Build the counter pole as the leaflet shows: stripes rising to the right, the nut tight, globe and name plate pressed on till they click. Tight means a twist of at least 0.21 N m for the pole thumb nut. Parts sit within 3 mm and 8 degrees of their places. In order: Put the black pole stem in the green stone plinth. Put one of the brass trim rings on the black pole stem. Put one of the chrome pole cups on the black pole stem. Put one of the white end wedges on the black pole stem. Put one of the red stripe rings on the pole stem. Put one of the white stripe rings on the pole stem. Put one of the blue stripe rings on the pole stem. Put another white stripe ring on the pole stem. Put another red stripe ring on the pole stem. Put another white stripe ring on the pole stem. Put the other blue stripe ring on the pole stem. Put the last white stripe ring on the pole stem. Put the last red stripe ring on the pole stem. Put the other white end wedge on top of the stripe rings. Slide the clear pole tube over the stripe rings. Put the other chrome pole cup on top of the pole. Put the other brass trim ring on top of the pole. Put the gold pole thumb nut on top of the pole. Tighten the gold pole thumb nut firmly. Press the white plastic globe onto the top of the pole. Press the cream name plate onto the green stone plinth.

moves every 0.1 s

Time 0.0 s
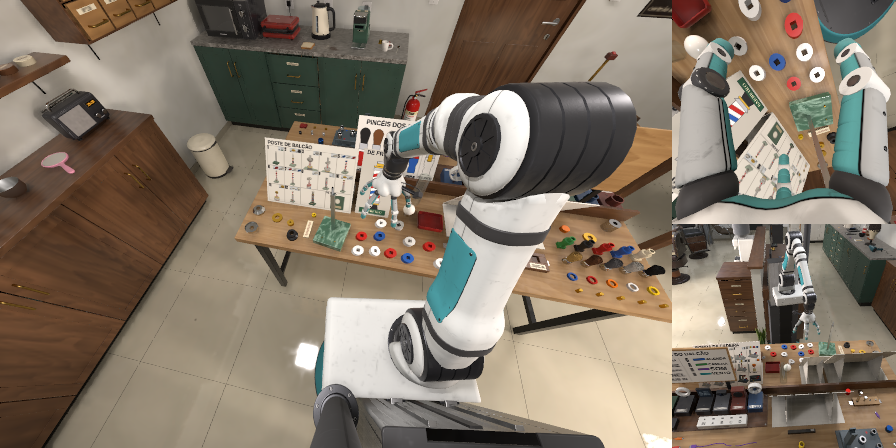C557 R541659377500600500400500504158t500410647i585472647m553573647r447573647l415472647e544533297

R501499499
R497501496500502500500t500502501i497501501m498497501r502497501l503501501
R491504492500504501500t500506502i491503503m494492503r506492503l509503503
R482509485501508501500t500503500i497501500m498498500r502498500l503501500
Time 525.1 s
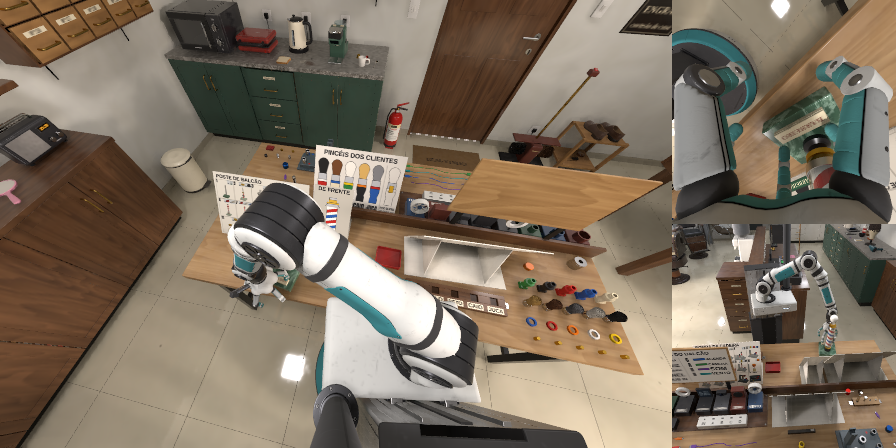C557 R434717319501600505536495593118t500432647i564479647m539554646r461554646l436479647e480566294

Rt500507500i488504500m492490500r508489500l513504500
Rt500500499i499500500m499500500r500499500l501500500
Rt500501500m501502500
Rt500498500
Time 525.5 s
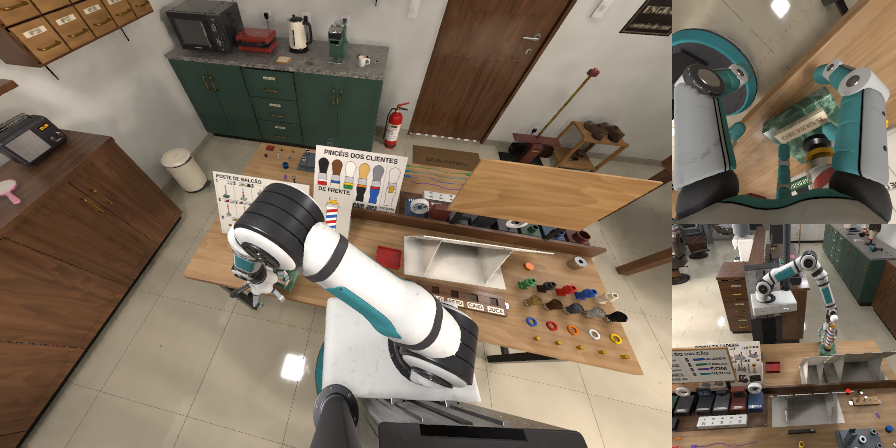C557 R434717319501600505536495593113t500434646i561480647m537552647r462552646l439480647e480566294

hold
hold
R501501499l499500500
R501503499
R501505499
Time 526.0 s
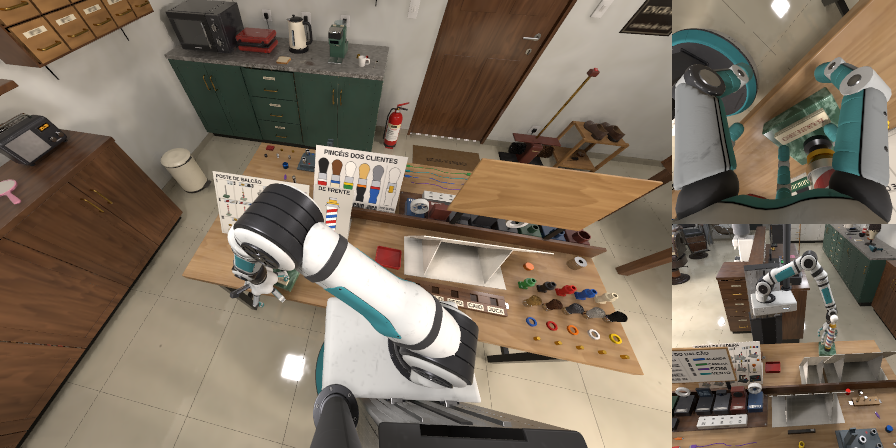C557 R434718319501600505536495593115t500434647i562480647m538553647r462553646l438479647e479567294

R501506500
R501506500
R501506499
R502505499
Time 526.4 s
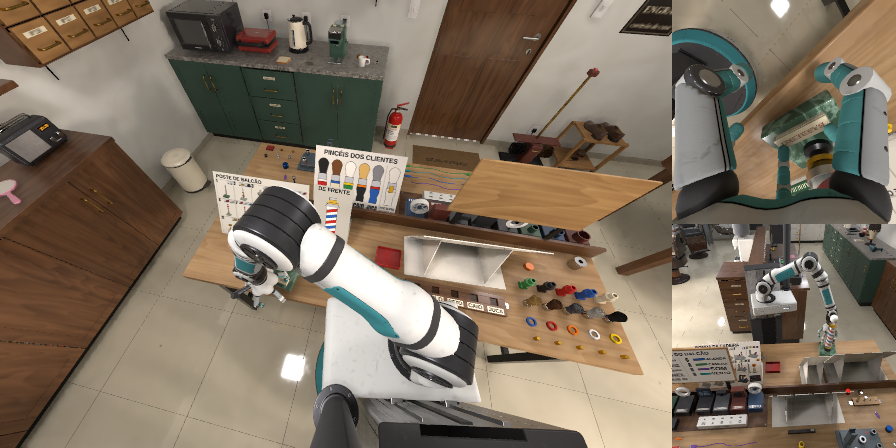C557 R434720319501600505536495593116t500434647i562480647m538554646r461553646l438480647e478569295

R502505499
R502503499r500500501
R502501499
R502496500m501499501
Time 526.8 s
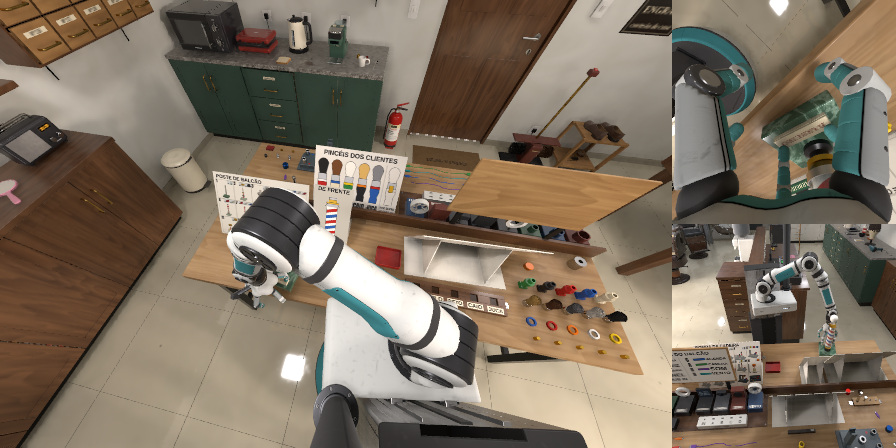C557 R434720319502600506536494593116t500434647i562480647m538554646r461553646l438480647e478569295

R502492500r500500501
R502491500
R502493499
hold
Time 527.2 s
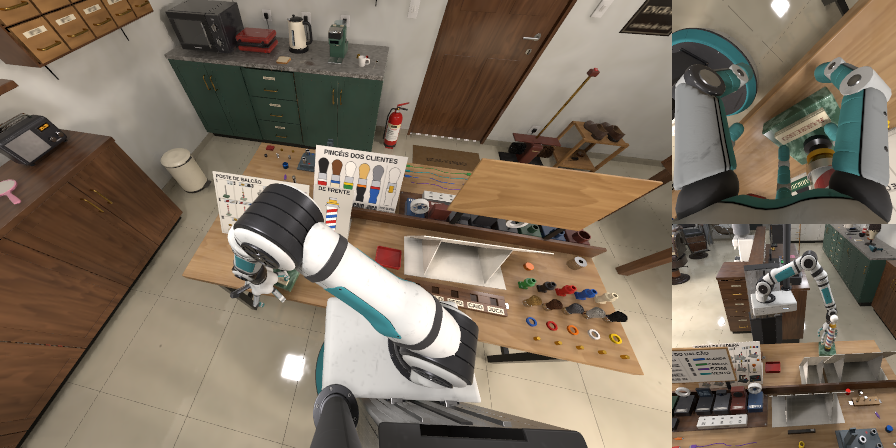C557 R434718319501600505536495593116t500434647i562480647m539553647r461554647l438480647e480566294

hold
hold
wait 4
R501500499
R500502499
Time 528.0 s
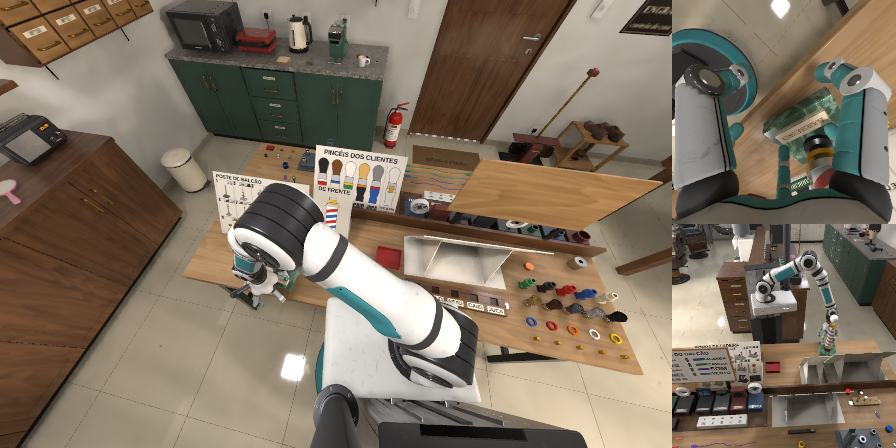C557 R434718319501600505536495593116t500434647i562480647m539553647r461554647l438480647e480566294

R500505500
R501507500
R502507499
R502505499
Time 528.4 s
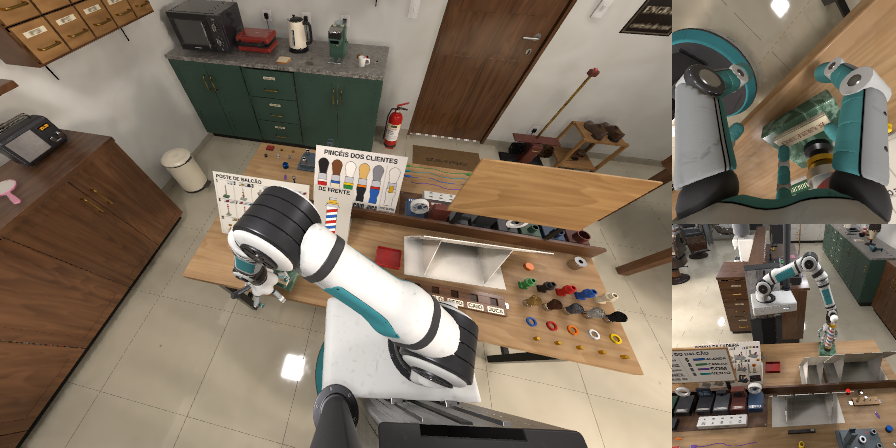C557 R434720319501600505536495593116t500434647i562480647m539553647r461554647l438480647e478568295

R501506499
R501508499
R502509499m500500499r501499500
R503510499
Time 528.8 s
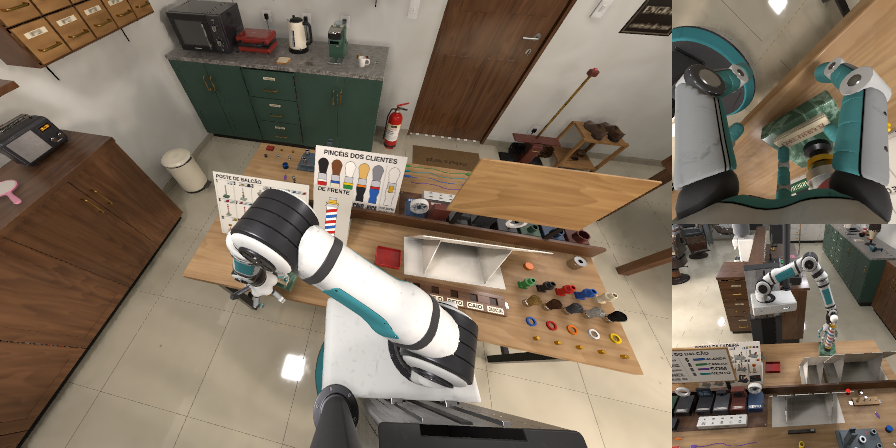C557 R433721320502600507536493593117t500434647i562480647m538554646r460554646l438480647e477569295

Rm501500500
R503509499497500501500r503498502
hold
Rm501499502
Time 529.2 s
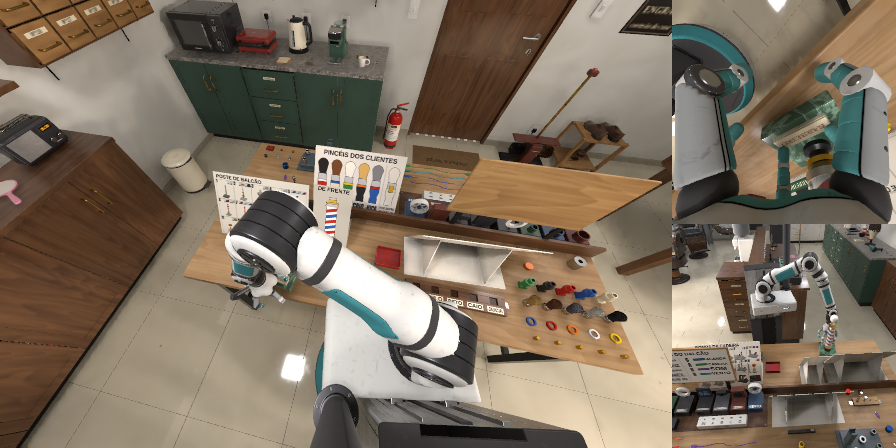C557 R433721320503600508536491593117t500434647i562480647m538554645r460554646l438480647e477570294

hold
Rr504498502
hold
hold
R503507499r504497502
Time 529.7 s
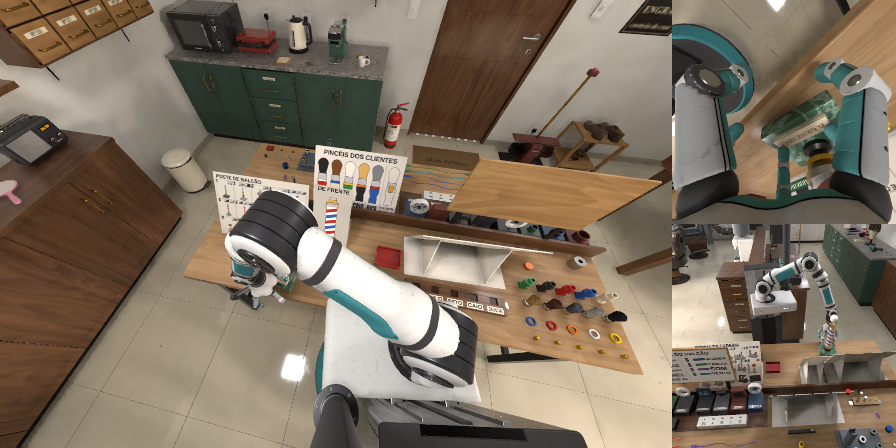C557 R433721320503600509536491593117t500434647i562480647m538554646r460554646l438480647e477569294

R503505499m501499502
R502502499r504497502
R502498499r504497502
R502495500r504497501
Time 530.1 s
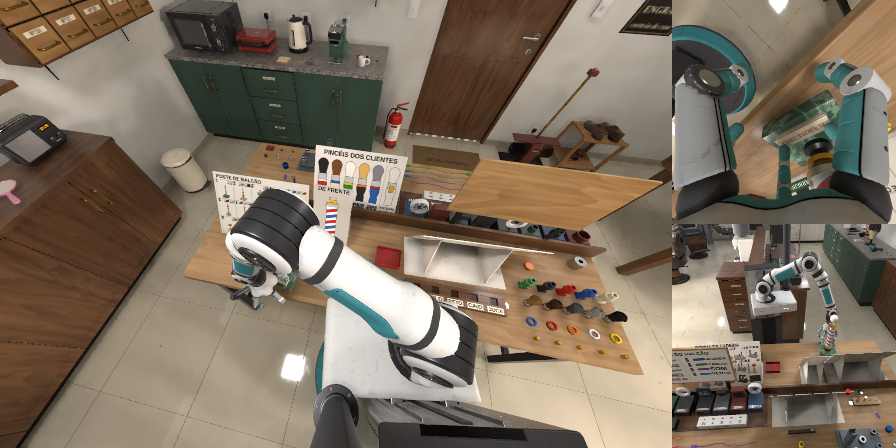C557 R434720319502600506536493593116t500434647i562480647m539553648r462553648l438480647e478568294

R502492500m501499500
R502492499m500500499r500500499
R501494499r498501499
Rm499501499r497502499
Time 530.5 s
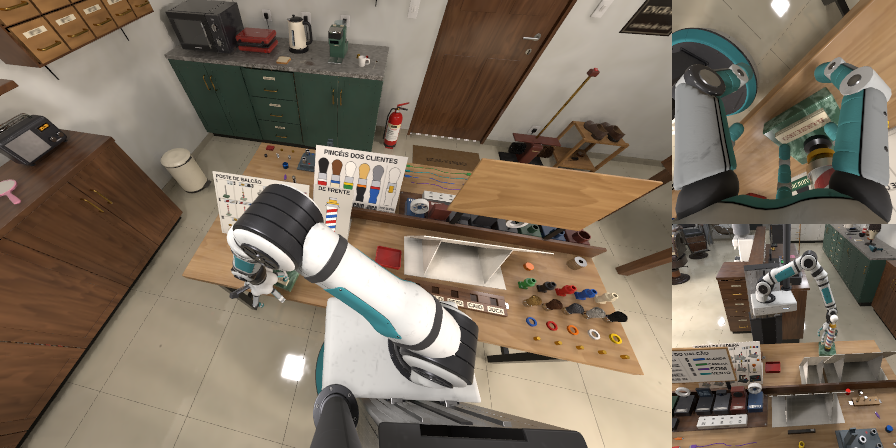C557 R434717319502600505536495593115t500434647i562480647m539553647r463552647l438480647e479566294

hold
hold
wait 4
R499496495
R497491489t500499500i502500500m501501500r499501500l498500500
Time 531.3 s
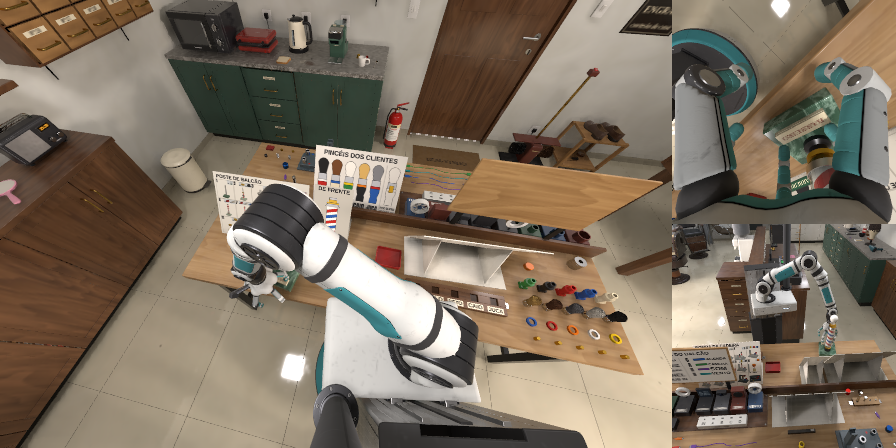C557 R433717318502600505536495593116t500434647i562480647m539554647r462553647l438480647e479566294

R494484482t500498500
R493478476
R492473474t500496500i504498500m503504500r497504500l496498500
R491471475t500499500i502499500m501501500r499501500l499499500
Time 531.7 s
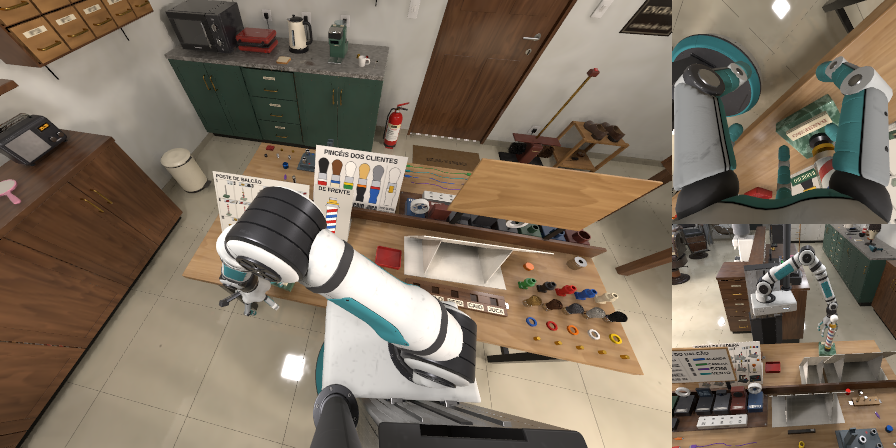C557 R430708309501600505536495593120t500431647i564479647m540555647r460555647l435479647e482560287

R491469476t500496500i504498500m503503500r497503500l496498500
R492468475t500499500i501500500m501501500r499501500l499500500
R492467475t500496500i504499500m502503500r497504500l496499500
R492468477t500499500i501500500m500501500r499501500l499500500
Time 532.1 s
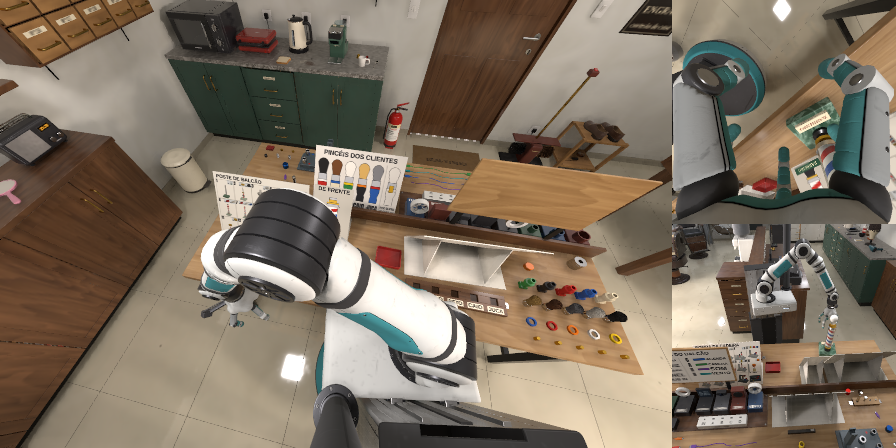C557 R426695299501600505536495593126t500429647i567478647m542557647r458557647l433478647e487552279

R494474483t500496500i504499500m502503500r498503500l496499500
R496483488t500494500i506498500m504505500r497505500l494498500
R498492494t500491500i509497500m506508500r495508500l491497500
R500497498t500492500i508497500m505507500r495507500l492497500
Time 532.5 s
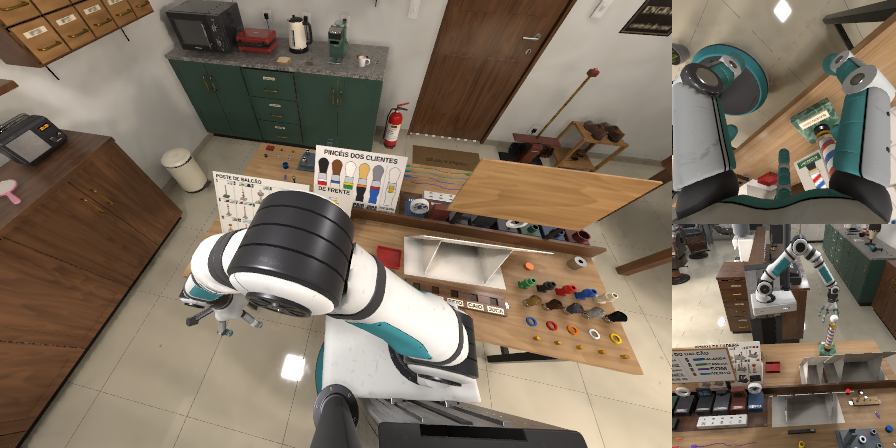C557 R424687293501600505536495593139t500422647i574476647m546563647r455563647l426476647e490548276

Rr497504499
hold
hold
hold
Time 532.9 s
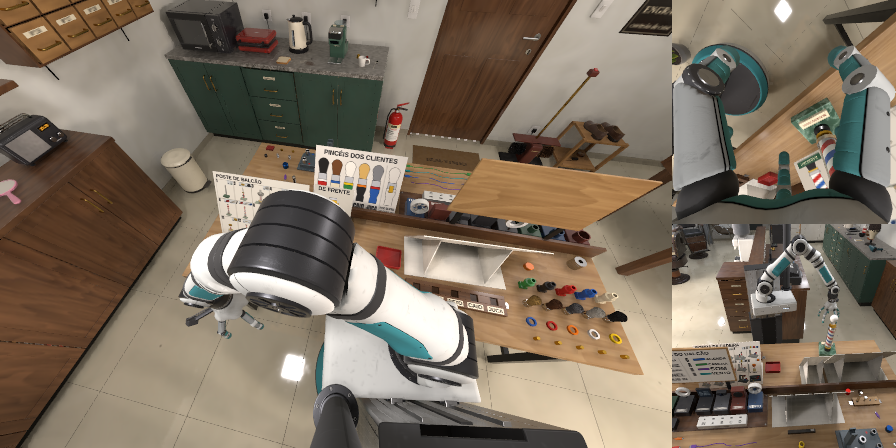C557 R424687293502600505536495593150t500417647i579474647m549567647r452567647l421474647e490548276

hold
hold
hold
hold
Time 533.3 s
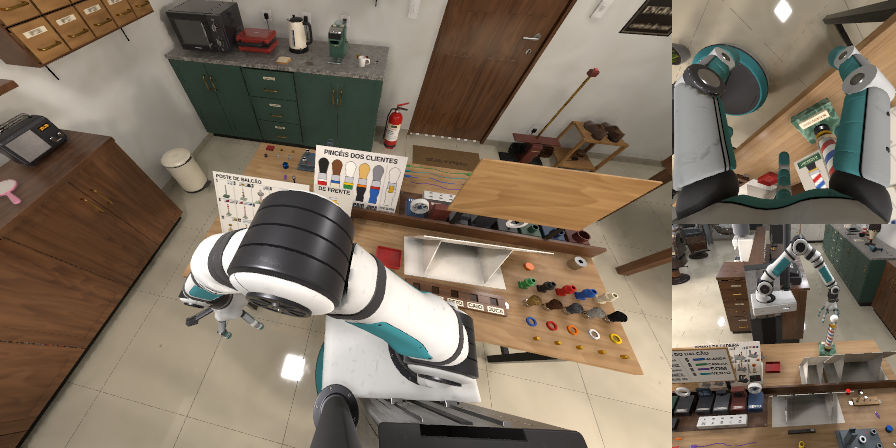C557 R424687293502600505536495593150t500417647i579474647m549567647r452567646l421474647e490548276

hold
hold
hold
hold
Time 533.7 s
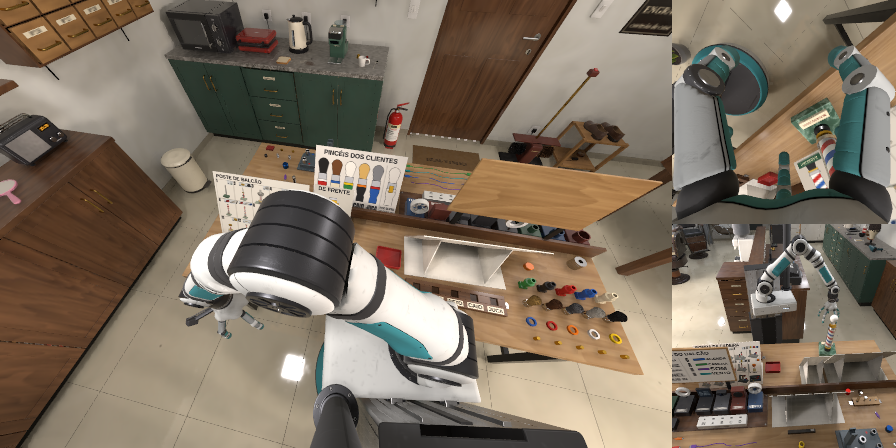C557 R424687293502600505536495593150t500417647i579474647m549567647r452567646l421474647e490548276

done
